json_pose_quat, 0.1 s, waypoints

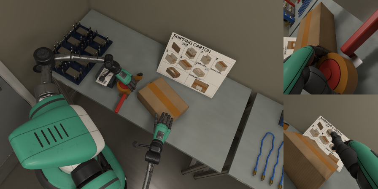R 493 -94 977, 51 34 -79, 65 45 62, 0, tips 55 104 75, 21 110 122, 4 111 125, -13 109 121, -32 103 103. L 480 246 909, 11 5 -99, -40 91 1, 96, tips 15 13 122, 21 -106 124, 4 -104 125, -13 -101 122, -27 -99 105. Base. Camera 133 -267 2122, 30 30 -91, 82 -57 8
{"right": {"position": [0.493, -0.094, 0.977], "rotation": [0.157, 0.441, 0.837, 0.286], "gripper": 0.000, "thumb": [0.055, 0.104, 0.075], "index": [0.021, 0.110, 0.122], "middle": [0.004, 0.111, 0.125], "ring": [-0.013, 0.109, 0.121], "little": [-0.032, 0.103, 0.103]}, "left": {"position": [0.480, 0.246, 0.909], "rotation": [0.057, -0.206, 0.977, 0.016], "gripper": 0.096, "thumb": [0.015, 0.013, 0.122], "index": [0.021, -0.106, 0.124], "middle": [0.004, -0.104, 0.125], "ring": [-0.013, -0.101, 0.122], "little": [-0.027, -0.099, 0.105]}, "base": [0.000, 0.000, 0.000]}

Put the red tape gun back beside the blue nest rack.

{"right": {"position": [0.492, -0.093, 0.978], "rotation": [0.155, 0.437, 0.839, 0.286], "thumb": [0.056, 0.103, 0.075], "index": [0.022, 0.111, 0.122], "middle": [0.004, 0.111, 0.124], "ring": [-0.013, 0.110, 0.121], "little": [-0.033, 0.105, 0.102]}, "left": {"position": [0.478, 0.246, 0.910], "rotation": [0.060, -0.199, 0.978, 0.012], "gripper": 0.089, "thumb": [0.013, -0.018, 0.127], "index": [0.020, -0.088, 0.127], "middle": [0.004, -0.094, 0.126], "ring": [-0.011, -0.094, 0.123], "little": [-0.028, -0.101, 0.104]}, "base": [0.019, 0.012, 0.000]}
